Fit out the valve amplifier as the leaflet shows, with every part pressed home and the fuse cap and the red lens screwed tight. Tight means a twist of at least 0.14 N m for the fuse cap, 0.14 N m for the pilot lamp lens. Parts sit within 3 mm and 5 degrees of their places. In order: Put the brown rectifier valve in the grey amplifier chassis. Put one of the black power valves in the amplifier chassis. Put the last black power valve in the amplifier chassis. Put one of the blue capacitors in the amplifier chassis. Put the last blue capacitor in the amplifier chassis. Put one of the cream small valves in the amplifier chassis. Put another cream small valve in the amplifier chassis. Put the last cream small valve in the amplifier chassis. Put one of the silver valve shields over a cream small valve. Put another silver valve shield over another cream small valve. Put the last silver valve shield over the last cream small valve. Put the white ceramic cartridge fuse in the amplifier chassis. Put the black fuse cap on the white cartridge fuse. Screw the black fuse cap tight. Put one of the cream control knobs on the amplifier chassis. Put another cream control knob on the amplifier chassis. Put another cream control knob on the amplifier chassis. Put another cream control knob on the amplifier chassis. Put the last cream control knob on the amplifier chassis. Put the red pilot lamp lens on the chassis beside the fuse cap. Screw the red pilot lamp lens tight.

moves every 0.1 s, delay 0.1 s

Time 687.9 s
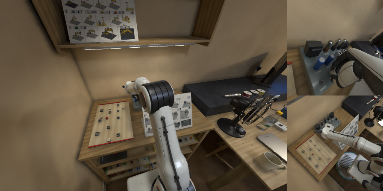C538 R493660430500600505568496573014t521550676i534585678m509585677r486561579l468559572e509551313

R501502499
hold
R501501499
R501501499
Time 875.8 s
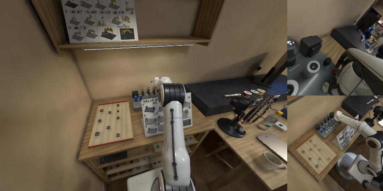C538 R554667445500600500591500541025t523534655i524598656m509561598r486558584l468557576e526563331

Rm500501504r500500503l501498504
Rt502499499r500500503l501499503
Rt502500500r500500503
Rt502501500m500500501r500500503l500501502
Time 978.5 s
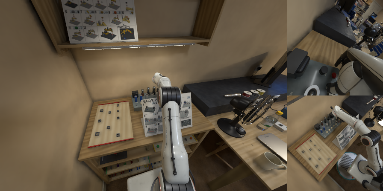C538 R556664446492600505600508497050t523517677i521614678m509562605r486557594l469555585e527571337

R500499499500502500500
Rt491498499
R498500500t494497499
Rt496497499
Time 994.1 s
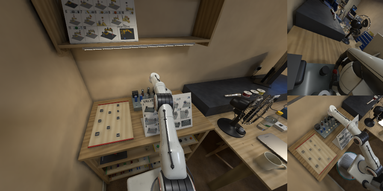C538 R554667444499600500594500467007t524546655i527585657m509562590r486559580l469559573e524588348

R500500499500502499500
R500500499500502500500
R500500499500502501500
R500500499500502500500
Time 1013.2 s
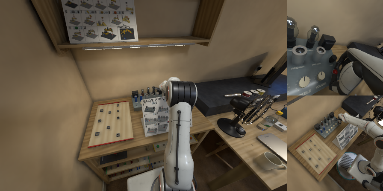C538 R554668445501600500554499584008t525545654i525585656m509562597r486557587l470556578e532556323

Rm500500496r500501496l500501497
Rm500500496r500501496l500501497
hold
R500500499t501508497m500502498r499502498l500501498
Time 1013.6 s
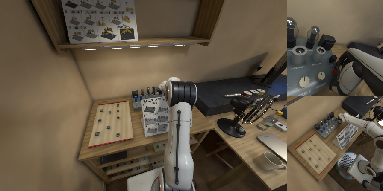C538 R554668445501600500554499584007t524545654i525585656m509562593r486558582l470558575e532556323

hold
hold
R500500499500504500500m500501499r500502499
R500500498500508500500
R500500498500509500500
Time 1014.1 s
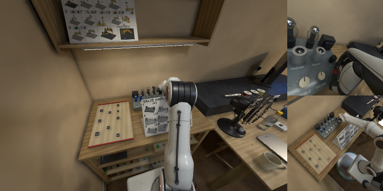C538 R554668445500600500556499583008t524545654i525585656m509564590r486560580l469559573e532556323

R500500499500510500500
R500500499500510499500
R499500499500510499500
R500500499500510500500
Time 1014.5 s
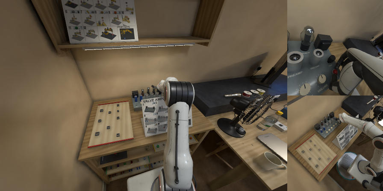C538 R554668445500600500566500575009t524545654i525585656m509564589r486561579l469559572e530557325

R500500499500510500500
R500500499499510500500
R500500499499509500500
R500500499500506499500
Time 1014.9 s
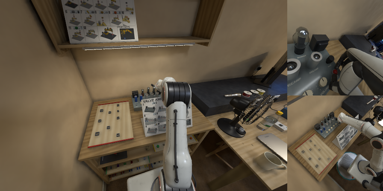C538 R554668445500600500577500563009t524545654i525585656m509564589r486561579l469559572e529559327

hold
R500500499500500500500
hold
hold
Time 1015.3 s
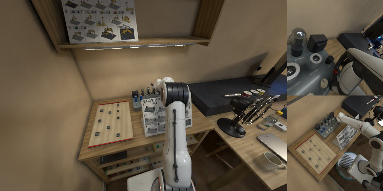C538 R554668445501600500580499560009t524545654i525585656m509564589r486561579l469559572e528559327

Rt501506498i501494498
Rt500502499i500498499
Rt500499500i500501500
Rt500499500
Rt500498500i500502500
Rt500497500i499502500
Rt500497500i499503500
Ri500502500
Rt501500500i500502500m500499504r500499502l500499502
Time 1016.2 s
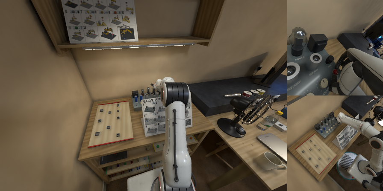C538 R556668444501600500580500560013t524542654i525588656m509564589r486561579l469559572e529559326

Rt501501500m500498509r500500505l501496504
Rm500497511r500498505l501498507
R500499499500495500500m499499510r500497509l501499504
R500499499500490500500m499500507l501500503
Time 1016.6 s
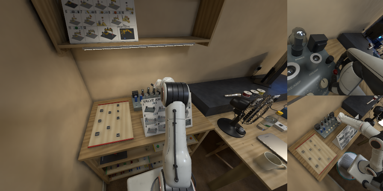C538 R554668445501600500580499560013t524541654i525591657m509562598r486560584l469556577e528559327

R501499499500488500500r499501505l500500502
R500498499501488500500r500500503l500500502
R500498499501488500500m500500501r500500503l500500502
R500499499500488500500r500499502l501500502
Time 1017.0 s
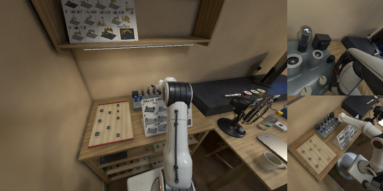C538 R554668445501600500569499572013t524542654i525591657m508561604r486559591l469556580e530557325

R501499499500488501500r500499502l501500502
R501498500501489501500m500501501l501500503
R500498500501494500500
R500499499500498500500
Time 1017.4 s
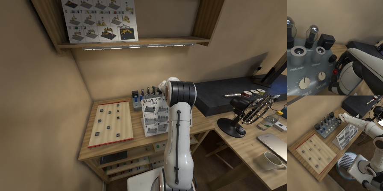C538 R554668445501600500557500582013t524542654i525591657m509561605r486557594l470556583e532556323

hold
hold
Rt500503501i500497500
Rt500505501i500495500
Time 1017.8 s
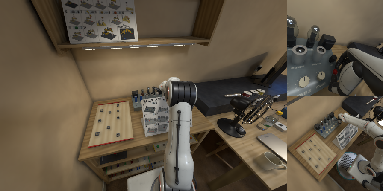C538 R554668445501600500554499584014t524542654i525591657m509562605r486557594l470556584e532556323

Ri500495500
Rt500499500i501495500
Rt500499499i500499499
Rt500502498i500497498m500500499r500500498l500500499
Rt501507497i501495497m500500495r500500496l500500496
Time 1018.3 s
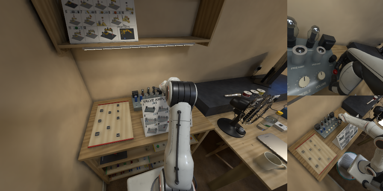C538 R554668445501600500554499584010t524543655i525587657m509562605r486557594l470556584e532556323

Rt501508497i501493497r500500496l501500496
Rm500500495r500500496l501501496
Rt501507498i501493497m500500496r500500496l501501496
Rm500500496r500500496
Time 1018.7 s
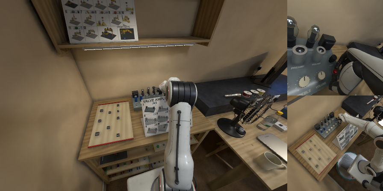C538 R554668445501600500554499584008t525545654i525586656m509562599r486557589l470556580e532556323

Rm500500496r500501496l500501497
Rm500500496r500501496l500501497
Rm500500496r500501496l500501497
R500499499500504500500m500500496r499501496l500501497
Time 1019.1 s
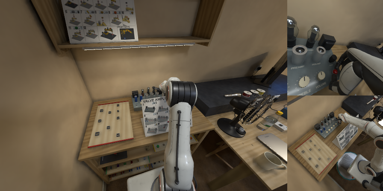C538 R554668445501600500554499584008t525545654i525586656m509562594r486557584l470558575e532556323

R499499499500508500500
R499499499500510500500m500501497r499502498l500501498
R500499499500510500500
R499499499500510500500
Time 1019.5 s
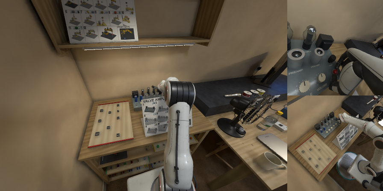C538 R554668445501600500562500579008t524545654i525586656m509562590r486558581l469559573e531556324

R499499499500509499500m500501499r500502499
R499499499500509499500
R500499499500510500500
R500500499500510500500
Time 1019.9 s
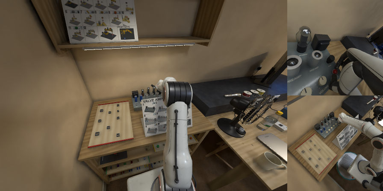C538 R554668445501600500572499569009t524545654i525585656m509564589r486560580l469559572e529558325

R499500499500509499500
R499500499500506499500
hold
hold
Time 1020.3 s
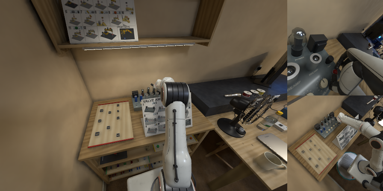C538 R554668445501600500581499559009t524545654i525585656m509564589r486561580l469559572e528559327

Rt501505498i501495498
Rt500502499i500498499
Rt500499500i500501500
Rt500499500i500501500
R500499499t500498500i500502500
Rt501497500i500502500
hold
Rt500499500
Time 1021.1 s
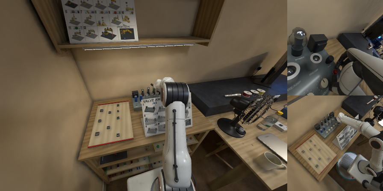C538 R554668445501600500581499559013t524542654i525589656m509564589r486561580l469559572e528559327

R500499499500499500500i500502500m500498506r500499502l501498504
R500499499500495500500m500497510r500497509l500498505
R501499499500490500500m500497511r500499507l501497508
R501499499500488500500m500500509r500499503l501498506
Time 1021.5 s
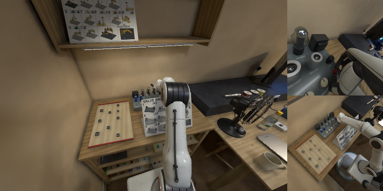C538 R554668445501600500579499562014t524541654i525590656m509562594r486559583l469557575e528559327

R501498500500488501500m500501506r500500503l500500504
R500498499501488501500m500501504l500500503
R500498499501488500500r500501504
R500498499500488500500m500500502r500500503l501500502
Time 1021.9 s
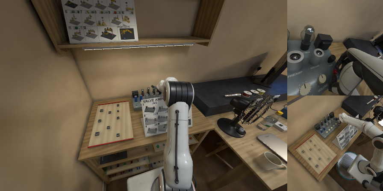C538 R554668445501600500564499577014t524541654i525591656m509561604r486558589l469556582e530557324

R500498500500489500500r500500503l501500502
R500499500501493501500r500499502
Rr500499502
hold
